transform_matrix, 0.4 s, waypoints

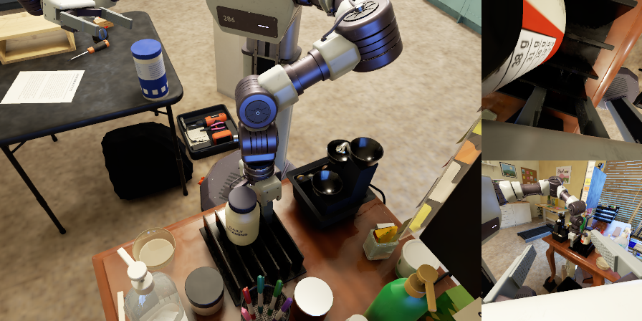R 433 -206 1234, 4 99 -12, 94 0 34, 104. L 574 225 927, 10 12 -99, -64 -75 -16, 44. Camera 1021 367 1651, -60 -26 -75, -40 92 0
right matrix: -0.336 0.941 0.039 0.433 0.123 0.002 0.992 -0.206 0.934 0.338 -0.116 1.234; gripper: 0.104
left matrix: 0.760 -0.641 0.104 0.574 -0.649 -0.751 0.122 0.225 0.000 -0.160 -0.987 0.927; gripper: 0.044

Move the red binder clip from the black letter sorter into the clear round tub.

right matrix: -0.336 0.941 0.039 0.433 0.123 0.003 0.992 -0.206 0.934 0.338 -0.117 1.234
left matrix: 0.760 -0.642 0.102 0.574 -0.650 -0.750 0.122 0.226 -0.001 -0.159 -0.987 0.915; gripper: 0.020
